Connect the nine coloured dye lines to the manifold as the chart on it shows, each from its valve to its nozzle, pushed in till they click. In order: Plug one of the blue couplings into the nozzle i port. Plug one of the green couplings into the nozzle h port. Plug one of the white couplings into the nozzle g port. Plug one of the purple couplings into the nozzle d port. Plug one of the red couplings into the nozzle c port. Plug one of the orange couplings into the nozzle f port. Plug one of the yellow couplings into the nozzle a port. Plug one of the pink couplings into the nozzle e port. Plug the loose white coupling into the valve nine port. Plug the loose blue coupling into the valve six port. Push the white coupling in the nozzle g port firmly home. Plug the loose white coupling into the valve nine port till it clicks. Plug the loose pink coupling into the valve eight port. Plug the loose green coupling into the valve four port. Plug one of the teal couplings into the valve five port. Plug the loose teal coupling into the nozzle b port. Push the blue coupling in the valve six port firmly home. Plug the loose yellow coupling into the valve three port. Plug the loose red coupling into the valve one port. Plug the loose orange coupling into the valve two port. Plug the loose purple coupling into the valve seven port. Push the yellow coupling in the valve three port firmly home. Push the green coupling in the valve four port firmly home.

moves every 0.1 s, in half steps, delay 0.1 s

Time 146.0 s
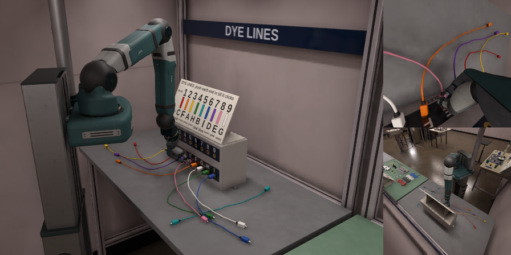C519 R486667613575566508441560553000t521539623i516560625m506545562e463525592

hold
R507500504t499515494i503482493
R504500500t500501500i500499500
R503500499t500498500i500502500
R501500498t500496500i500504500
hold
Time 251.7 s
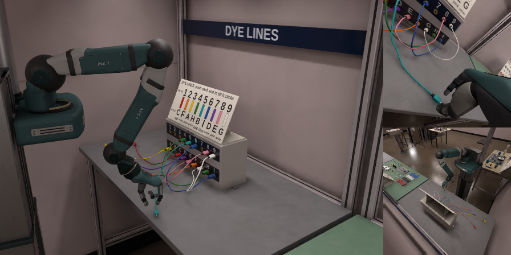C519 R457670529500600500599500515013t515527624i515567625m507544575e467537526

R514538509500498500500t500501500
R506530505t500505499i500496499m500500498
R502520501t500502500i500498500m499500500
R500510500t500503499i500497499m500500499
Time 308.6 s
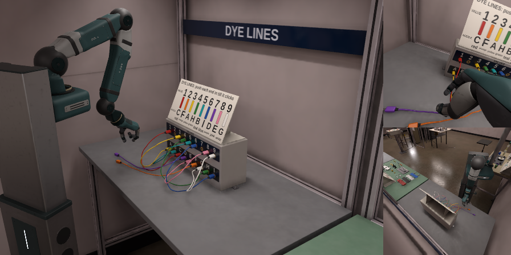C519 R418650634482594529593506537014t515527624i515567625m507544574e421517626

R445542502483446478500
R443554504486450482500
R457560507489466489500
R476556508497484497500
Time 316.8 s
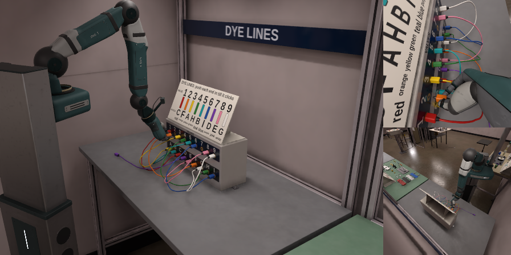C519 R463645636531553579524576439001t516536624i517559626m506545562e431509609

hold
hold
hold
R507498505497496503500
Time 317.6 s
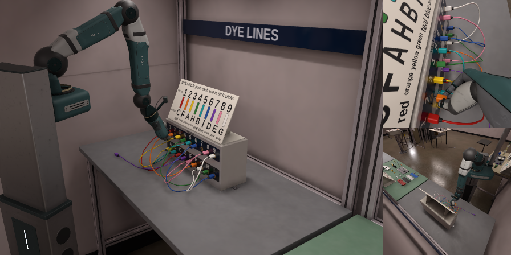C519 R465645637528556578525574438001t516536624i516559626m506545562e431508608

R512498509
R512498509
R513498510500498500500
hold
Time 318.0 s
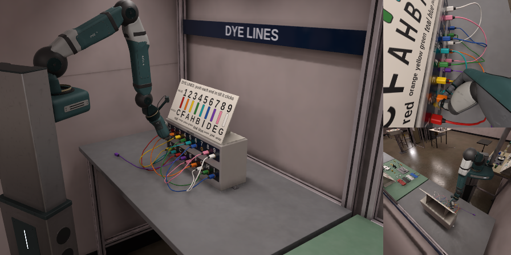C519 R467645638528557578524574437000t515537624i516559626m506545562e431509608

hold
hold
R511500511t505531485i507467483
R514498514t505534483i507465481
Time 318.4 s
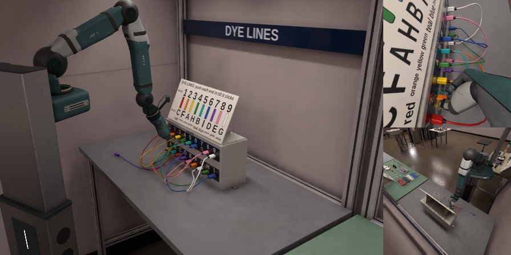C519 R467645638527557577525574437000t515537624i516559626m506545562e431508608

R516498515
R517498517
R519498518
R519498518
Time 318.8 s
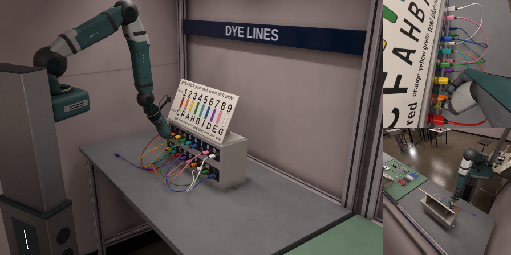C519 R468645639527557577524574437000t512538623i516559626m506545562e431508608

hold
hold
hold
hold
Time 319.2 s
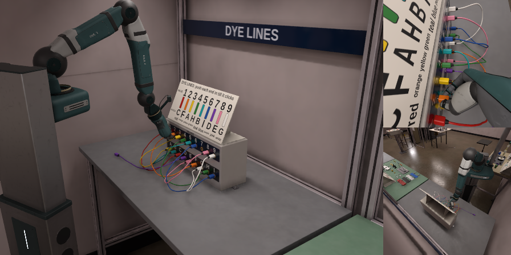C519 R468645639527557577524574437000t511538623i516560626m506545562e431508608

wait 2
R508500514
R503500510
R500500506
R497500503
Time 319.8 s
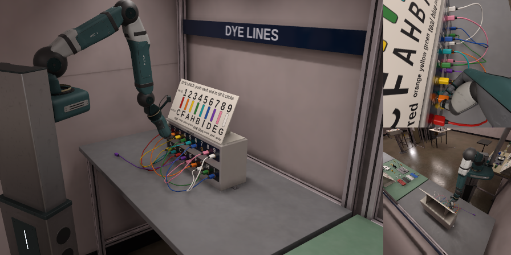C519 R468645639528557577524574437000t511538623i516560626m506545562e431508608

hold
R500500506
R503500508
R505500508
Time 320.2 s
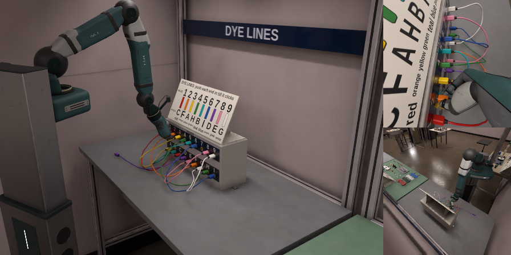C519 R468645638528557578525574437000t512538623i516559626m506545562e431508608

R505498508
hold
hold
hold
R503498508
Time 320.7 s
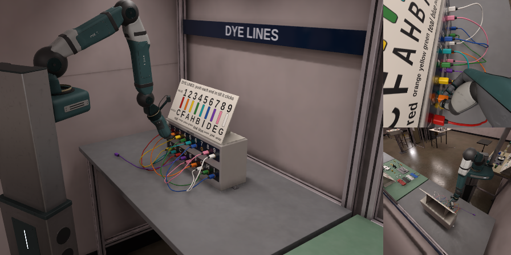C519 R468645639528557577524574437000t512538623i516559626m506545562e431508608

R506498511
R509498514
R513496516
R516496519
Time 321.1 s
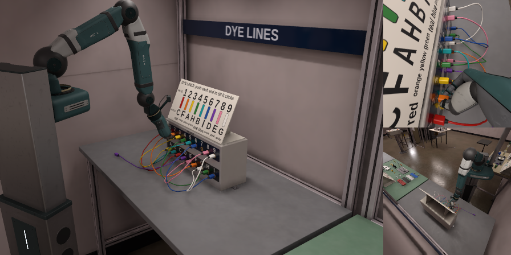C519 R468645639527557577524574437000t511538623i516560626m506545562e431508608

R518496520
R520498521
R518498520
Ri508462480
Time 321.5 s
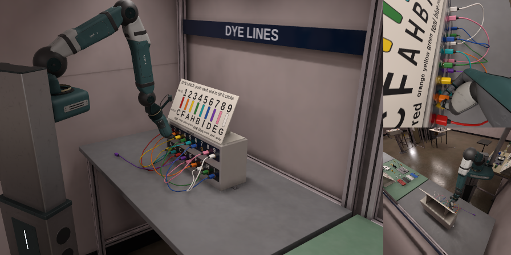C519 R469645640527557577524574437000t510539623i515560626m506545562e431508608

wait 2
R508498514t508528486i507465482m500500501
R503500510t507514494i504479491m500499505
R500500506t505497501i501497498m500499509
R499500504t505490501i500504499m500499507
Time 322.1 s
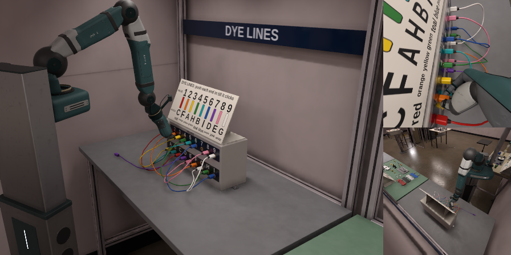C519 R469645639527557577524574437000t511539623i516561626m507545564e431508608

R499498504t504490501i499504499
R496498500t502491501i499503499m500500502
R484494485500500500500t500497501i499503500m500500502
R471482469m500500502
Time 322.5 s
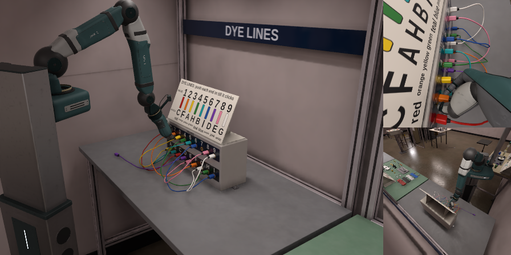C519 R469644639528557578525574437010t515529624i515564625m507544571e430508608

R464456460497496497500t500502500m500500502
R461434461495486492500t500499500i500502500
R451442483488466487500i500501500
R438464510483448483500
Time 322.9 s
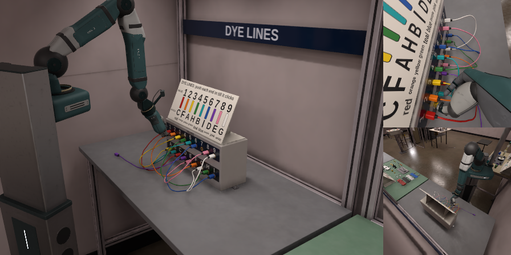C519 R462636631526558578530571437011t515529625i515566625m507544573e427499603

R432486525482440480500
R433500528482440480500
R435508528482440480500
R437512529483440478500
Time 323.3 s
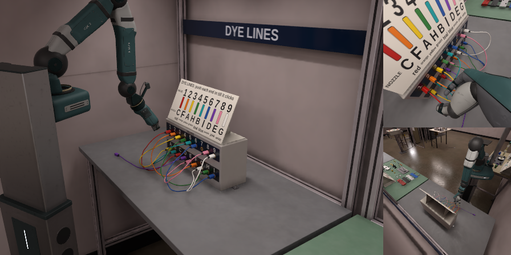C519 R447631634502566575564557449013t515527625i515567625m507544574e421494606

R439516530485440479500
R436520531485440479500
R437524529485440477500
R442528529485440477500
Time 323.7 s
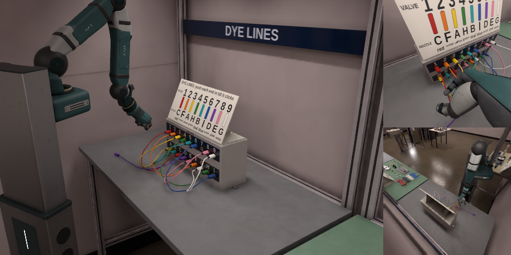C519 R433635640482577561590539478013t515527625i515567625m507544574e418498613

R442530527485442477500
R442532527486440475500
R444536528487440473500
R444538528489442474500
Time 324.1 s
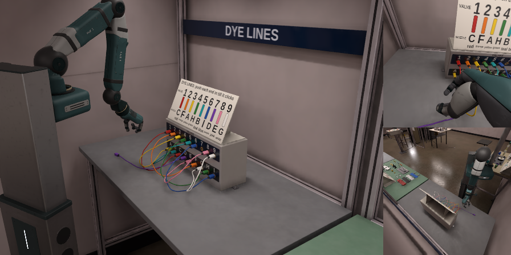C519 R420642644473587541596521518013t515527625i515567625m507544574e415505623

R445540526489442474500
R443544525489442474500
R438556527492444476500
R437568529495450479500
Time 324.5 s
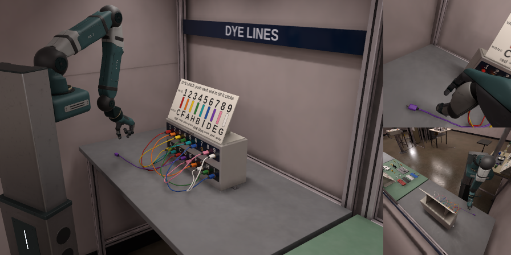C519 R409652649478595521581506558013t515527625i515567625m507544574e409515634

R453570527496466488500
R473562520499484497500
R487536510
hold
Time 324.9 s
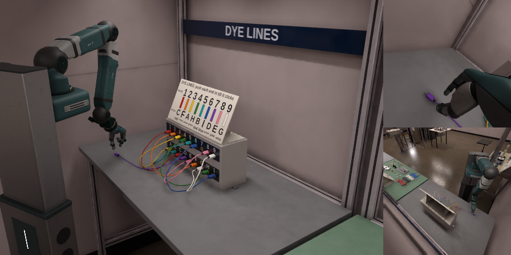C519 R399667654484598513563500577013t515527625i515567625m507544574e402530643

hold
hold
R500500500500500500500
hold
hold
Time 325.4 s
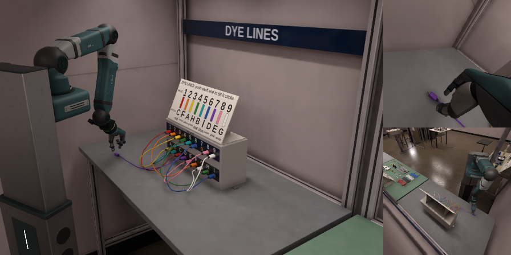C519 R399668654484598513563500578013t515527625i515567625m507544574e401532644

R499518513506510507500
R499538525512518513500
R499544523512518513500
R499540514511514511500t500502500
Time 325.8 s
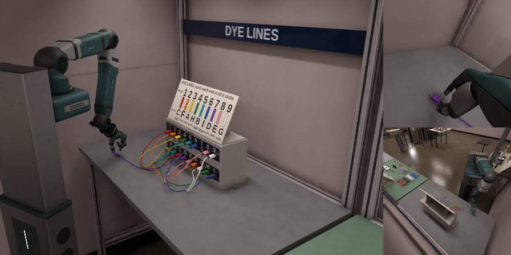C519 R398673658479596520569500572013t515527625i515567625m507544574e401537645

R499530508507508505500t500506499i501496499m500500499
R500520504t500502500i500497500m500500501
Rt500504499i500497500m499500500
Rt500499500i500500501m499500501
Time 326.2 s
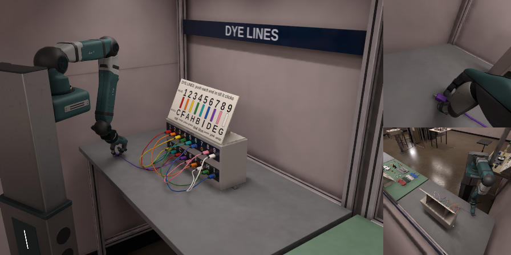C519 R398679660477594525573500568008t515531624i515564625m507544574e401545646

R501502498
Rt499503500i500495500
hold
Ri500494500
Rt500504500i501494500
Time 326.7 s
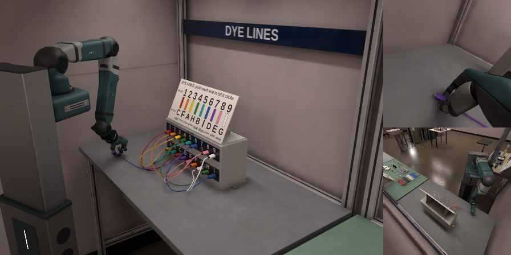C519 R398679660477594525573500568004t515533624i515560626m506544574e401545646

Rt500502499i501497499
Rt500503499i500496498m500500498
Ri500497498m501500497
Rt500505499i500496499
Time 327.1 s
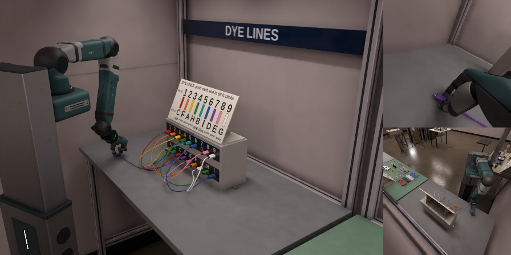C519 R398679660477594525573500568003t516533624i516559625m506544573e401545646

Rm500500497
hold
Ri501495499m500500497
R500502500507508505500
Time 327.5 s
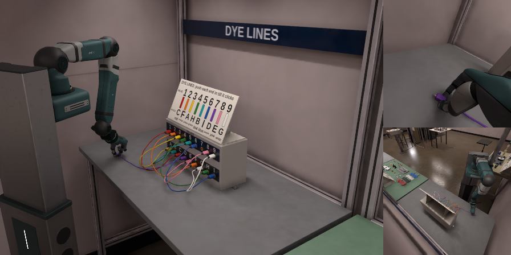C519 R398679660477594525573500568003t516533624i516559626m506544570e401545646

R498504499518522515500
R496506499526530521500
R498506499533532521500
R498508499535530520500
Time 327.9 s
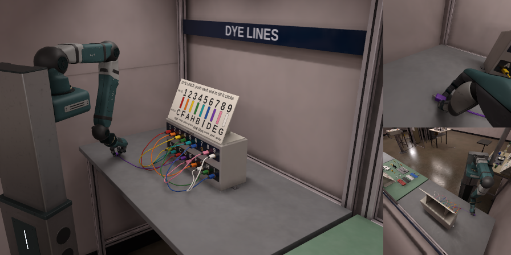C519 R398679660472586542583500555003t515534624i516559626m507544568e401550646

R498510499538526519500
R499510497540524520500
R499510497542522519500
R499510497534514513500
